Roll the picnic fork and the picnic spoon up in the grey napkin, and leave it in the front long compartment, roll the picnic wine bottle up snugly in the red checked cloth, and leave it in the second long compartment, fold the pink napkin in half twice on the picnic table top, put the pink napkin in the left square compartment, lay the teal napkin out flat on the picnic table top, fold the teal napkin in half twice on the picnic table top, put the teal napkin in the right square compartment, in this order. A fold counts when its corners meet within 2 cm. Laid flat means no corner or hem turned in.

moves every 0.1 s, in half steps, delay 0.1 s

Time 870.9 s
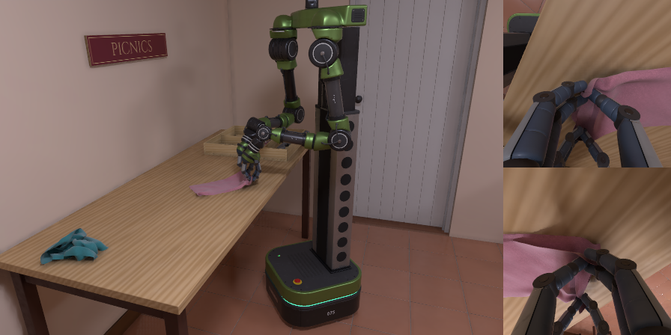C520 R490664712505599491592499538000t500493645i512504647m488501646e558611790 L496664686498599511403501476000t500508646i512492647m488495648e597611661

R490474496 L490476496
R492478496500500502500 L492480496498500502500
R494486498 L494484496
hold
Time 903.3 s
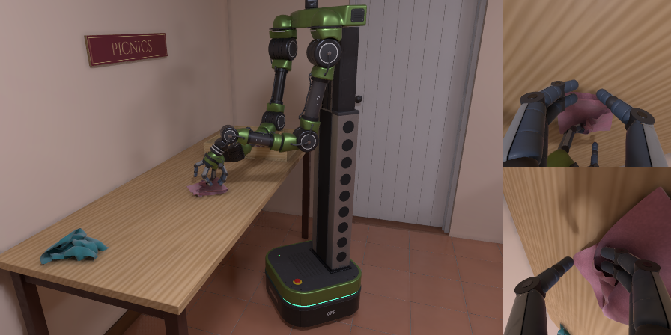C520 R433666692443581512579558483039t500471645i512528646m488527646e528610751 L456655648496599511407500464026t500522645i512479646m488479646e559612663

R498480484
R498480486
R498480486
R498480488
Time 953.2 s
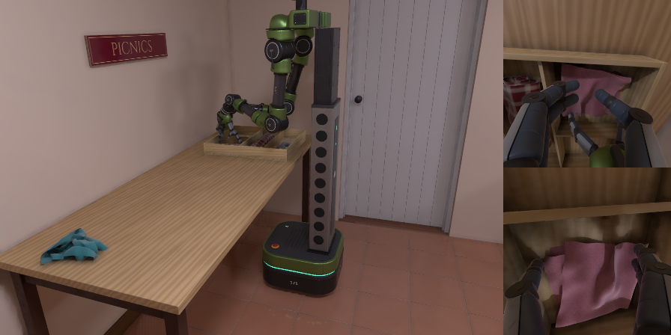C520 R461667853518598494593481467126t500425645i512574647m488574646e554611850 L457647819502600506408500539023t500520645i512481646m488481647e532613751

R514498500
R514498500
R514498500
R510498500
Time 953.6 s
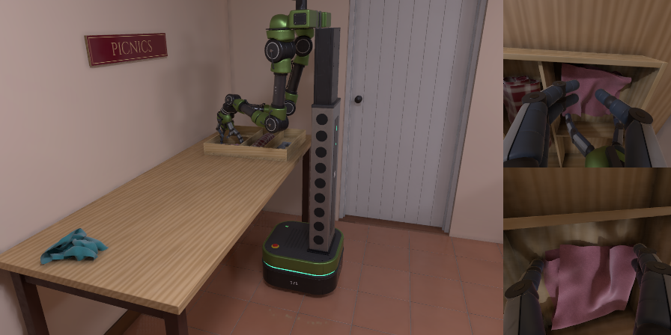C520 R463667853518598493593481467126t500425645i512574647m488574646e556611850 L457647819502600506408500539023t500520645i512481646m488481647e532613751

R508498500
hold
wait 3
R504500498
R506500498
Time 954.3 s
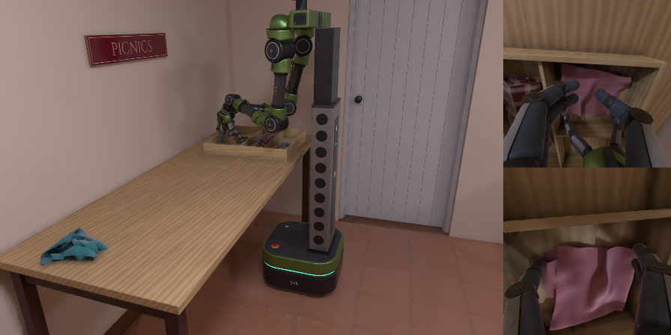C520 R464667854518598493593481467126t500425645i512574647m488574646e556611850 L457647819502600506408500539023t500520645i512481646m488481647e532613751

R510500498
R510500498
R510500498
R510500498500502500500
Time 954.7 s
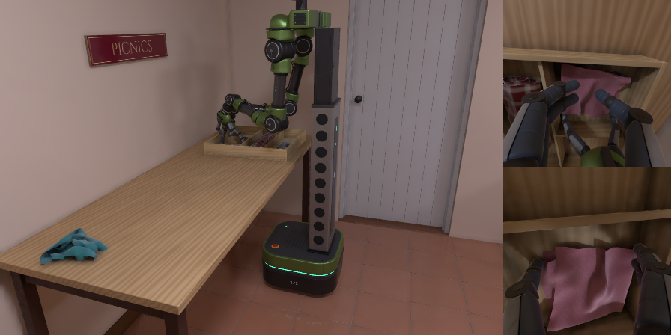C520 R465667853518598493593481467126t500425645i512574647m488574646e558612850 L457647819502600506408500539023t500520645i512481646m488481647e532613751

R510500500
R510500500
R508500500
hold
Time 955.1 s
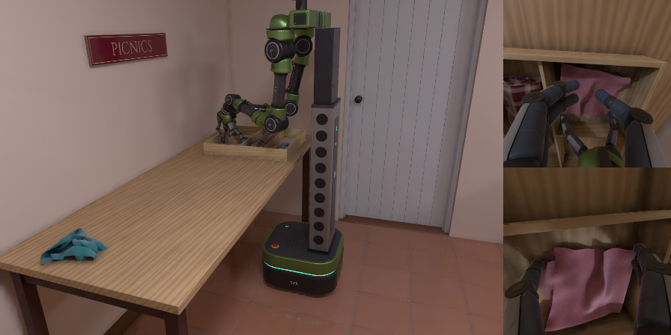C520 R466667853518598493592481467126t500425645i512574647m488574646e559612850 L457647819502600506408500539023t500520645i512481646m488481647e532613751

hold
hold
R500488500t500501501
R496476502500498500500
R496466502500498502500
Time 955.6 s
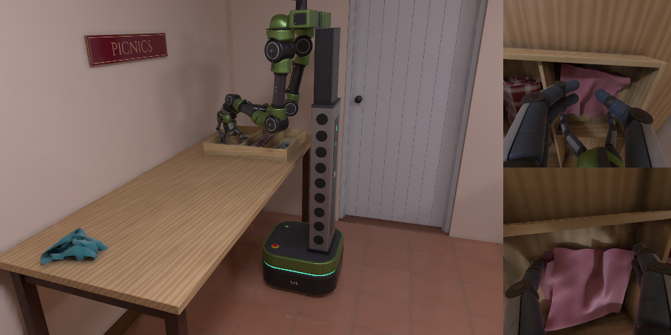C520 R466666853518598493592481467126t500425646i512574647m488574646e559612850 L457647819502600506408500539023t500520645i512481646m488481647e532613751

R498462502500496504500
R502462500502496508500
R506466498502494510500t500500499
R512472496504492512500
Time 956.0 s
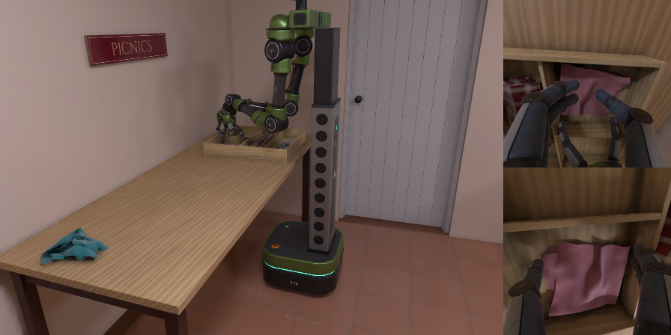C520 R466660854515599495594484469126t500426646i512574647m488574646e560612850 L457647819502600506408500539023t500520645i512481646m488481647e532613751

R514478496502494510500
R512486496502496508500t500499500
hold
hold
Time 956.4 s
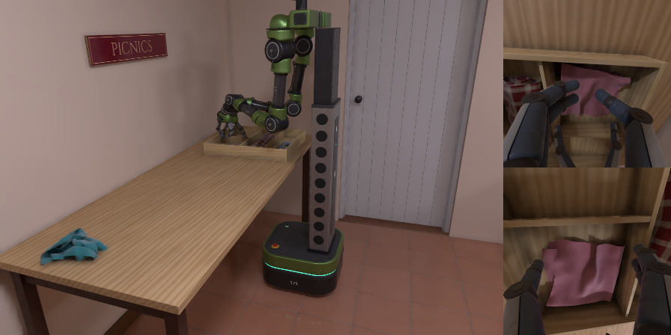C520 R468657853510599496595490471126t500425645i512574647m488574646e564613849 L457647819502600506408500539023t500520645i512481646m488481647e532613751

hold
R502502496500498502500t500504500i500496500m500495500
R504504494500494504500t500512500i500488500m500487500
R504504490500492506500
R506504490500490508500t500511499i500490499m500488500
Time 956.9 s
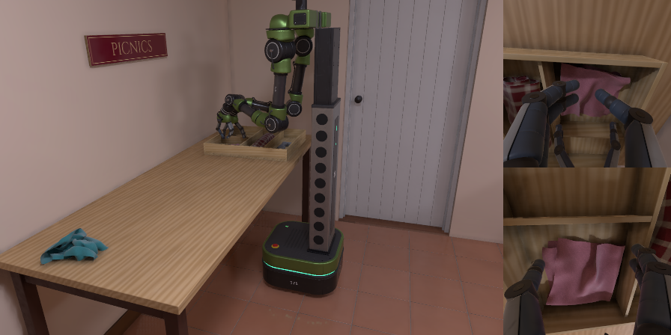C520 R468658853508600497596491473117t500432646i512566647m488565647e566613849 L456647819502600506408500539023t500520645i512481646m488481647e532613751

R504506488500490508500t500511499i500490499m500488500
R506506488500490508500t500511500i500489500m500488500
R504508486500488510500t500512500i500488500m500488500
R506506486500488510500t500513500i500488500m500488500
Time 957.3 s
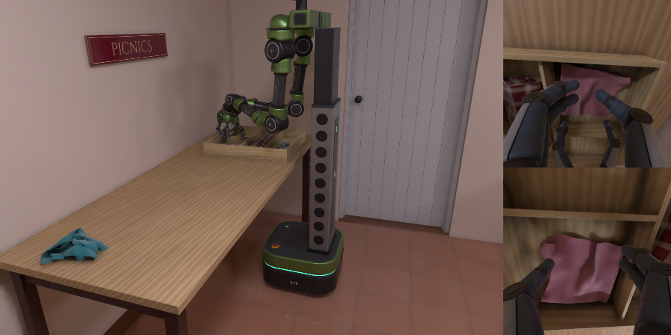C520 R468659851504600497598495479090t500445645i512554647m488551647e569613849 L457647819502600506408500539023t500520645i512481646m488481647e532613751

R504506488500490510500t500512500i500488500m500488500
R504504492500492508500t500512500i500488500m500488500
Rt500502500i500499500m500499500
Rt500506500i500496500m500496500
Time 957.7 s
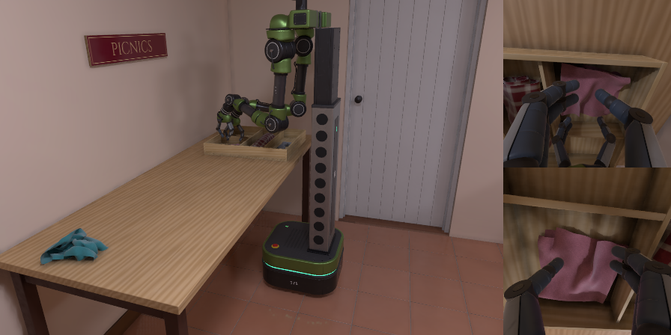C520 R468660849499600497599500485062t500460645i512540647m488538647e572614849 L457647819502600506408500539023t500520645i512481646m488481647e532613751

R502500498i500495500m500497500
Rt500506500i500495500m500495500
Rt500503500i500497500m500497500
Rt500504500i500497500m500497500
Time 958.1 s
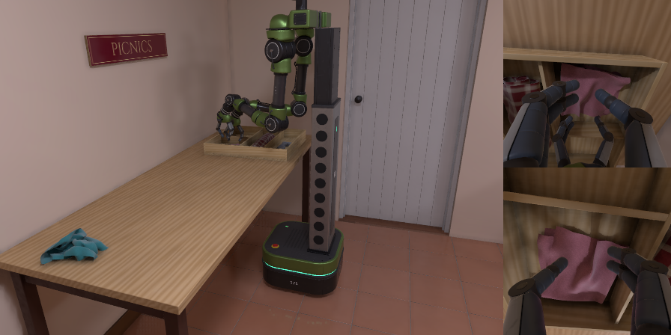C520 R468660849499600497599501485055t500464645i512536647m488535647e572614849 L457647819502600506408500539023t500520645i512481646m488481647e532613751

R504502498t500501500i500498500m500499500
R506508496t500499500m500501500
R510516492m500501500
R510524490502500502500t500499500
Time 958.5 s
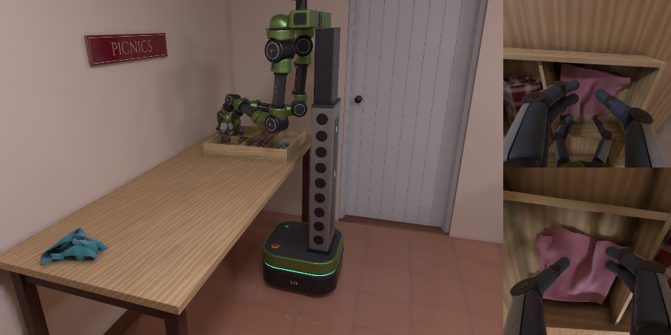C520 R469662848499600497599501485053t500465645i512535647m488534647e573614849 L457647819502600506408500539023t500520645i512481646m488481647e532613751

R510528492
R508528494502500502500
R504528496
R502526496502500500500
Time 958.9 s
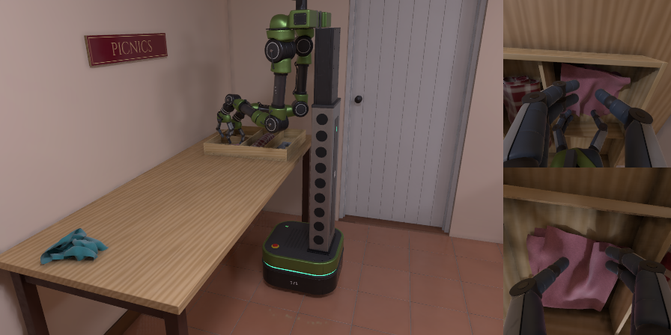C520 R470666847498600498599502485053t500465645i512535647m488534647e575614849 L457647819502600506408500539023t500520645i512481646m488481647e532613751

R500522498
hold
hold
hold
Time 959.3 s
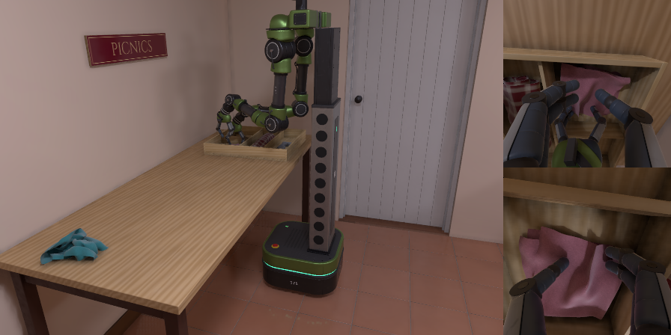C520 R470669847498600499599502485053t500465645i512535647m488534647e575614849 L457647819502600506408500539023t500520645i512481646m488481647e532613751

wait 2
R502502500
R502504500
R502504498
R502506498
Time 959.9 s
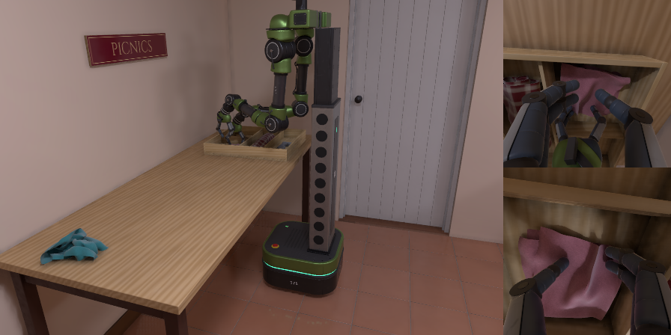C520 R470670847498600499599501485053t500465645i512534647m488534646e575614849 L457647819502600506408499539023t500520645i512481646m488481647e532613751

R502504500
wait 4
Rt500486500
hold
Rt500486500
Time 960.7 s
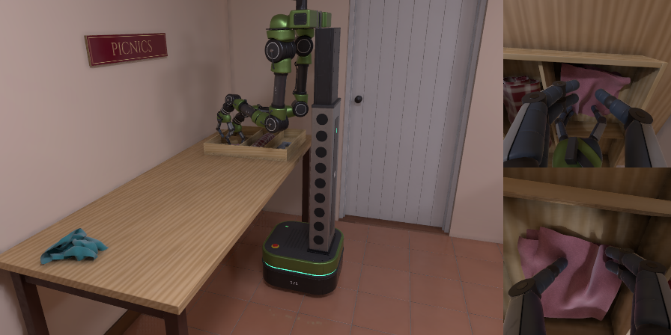C520 R470670847499600499599501485062t500455646i512534647m488534646e574614849 L457647819502600506408500539023t500520645i512481646m488481647e532613752

Rt500488499
Rt500490500
Rt500492500
Rt500494500
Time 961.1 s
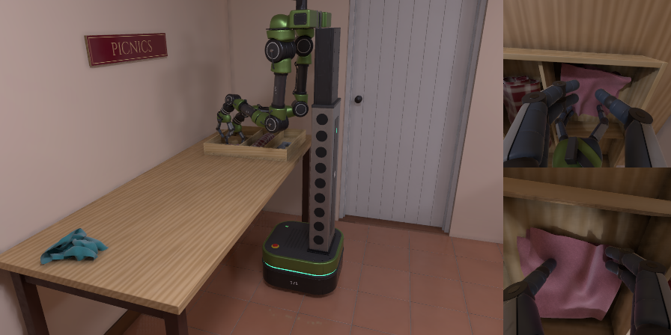C520 R470670847499600499599501485074t500443646i512534647m488534646e574614849 L457647819502600506408500539023t500520645i512481646m488481647e532613752

Rt500494500
Rt500495500
hold
hold
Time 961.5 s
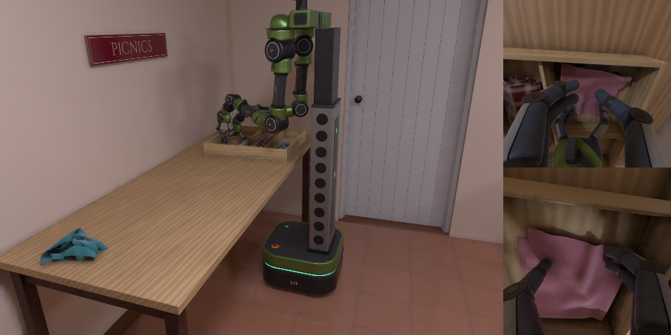C520 R470670847499600499599501485082t500436646i512534647m488534646e574614849 L457647819502600506408500539023t500520645i512481646m488481647e532613752

hold
Rt500498500
Rt500498501
hold
Rt500498501
Rt500496500
Rt500495499
Rt500495499
hold
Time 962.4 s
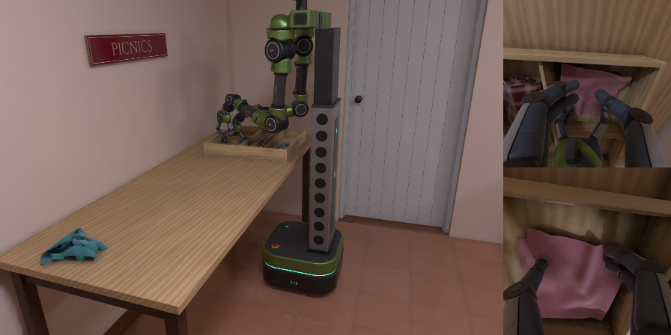C520 R470670847499600499599501485088t500430646i512534647m488534646e574614849 L457647819502600506408500539023t500520645i512481646m488481647e532613752

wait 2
R502494500
R504490500
R504482498
R504478498
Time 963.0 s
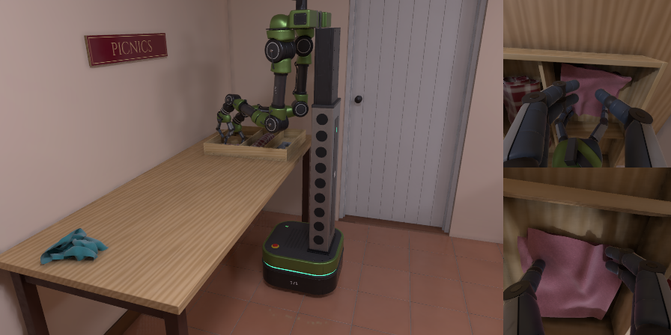C520 R470669847498600499599501485090t500428645i512534647m488535647e575614849 L456647819502600506408500539023t500520645i512481646m488481647e532613752

R502474498
R502500500
hold
hold
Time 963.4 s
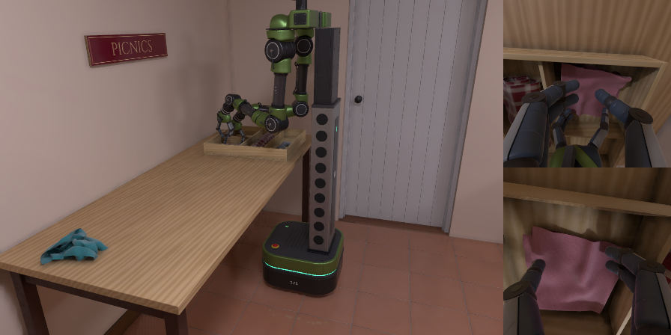C520 R470667847498600499599502485090t500428645i512534647m488535647e575614849 L457647819502600506408499539023t500520645i512481646m488481647e532613751

hold
hold
R502494498 L500500502
R502488498498502498500 L496504506
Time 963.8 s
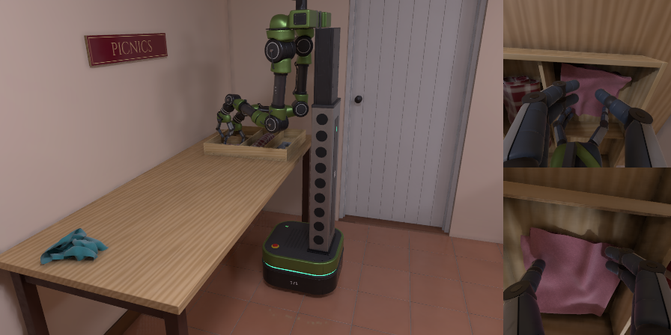C520 R470668847498600499599502485090t500428645i512534647m488535647e575614849 L457647819502600506408500539023t500520645i512481646m488481647e532613752

R500478500498504494500 L492510512502500500500
R500472502496506492500 L488514516
R500468502496506490500 L486520520502502500500
R500470502494506490500 L484524522502502500500
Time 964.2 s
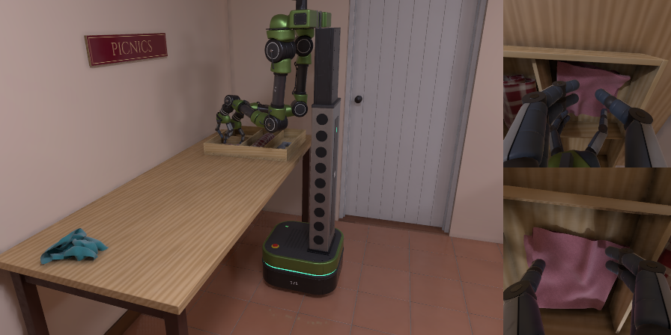C520 R470664847502600497598498482090t500428645i512534647m488535647e573614849 L455649822502600507408499539023t500520645i512481646m488481647e530613753

R500474502494506490500 L486526520504502500500
R500480504494508488500 L486526518
R502486510496512488500 L488528516
R502490518496516486500 L490530514502502500500
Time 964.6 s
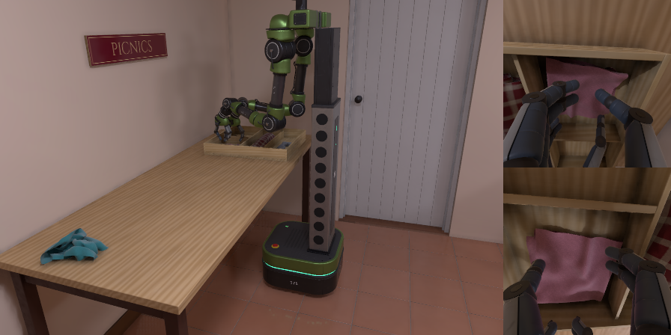C520 R470660848508599493597491478090t500428645i512534647m488535647e569613849 L452654825503600508408499540023t500520645i512481646m488481647e528613755

R504494528496518486500 L492534512
R506498538494520486500 L492536510
R506498542496522486500 L492536510500502500500
R508500542496522486500 L494534508
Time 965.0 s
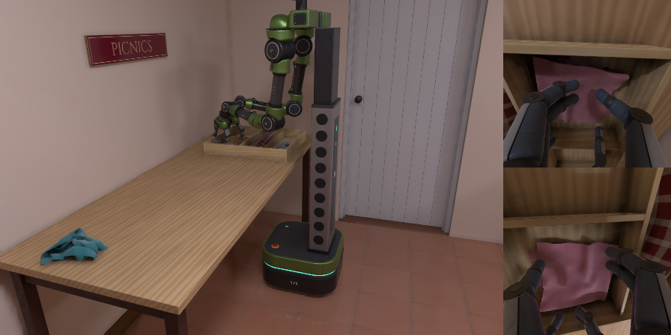C520 R471660853515598489593482468090t500428645i512534647m488535647e565613850 L450660827503600508409499541023t500520645i512481646m488481647e527613756

R506500530496518486500 L496532506
R504502518498514490500 L496530502
R502508508498510494500 L498526502
R504516504 L498522500
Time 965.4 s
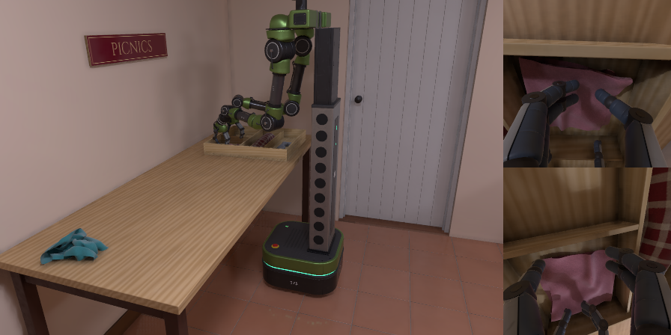C520 R471660857520597485588476460090t500428645i512534647m488535647e562612851 L449665828503600508409500541023t500520645i512481646m488481647e526612757

R502524502 L500520500
R502528500 L500518500
R502526500 L500514500
R502520500
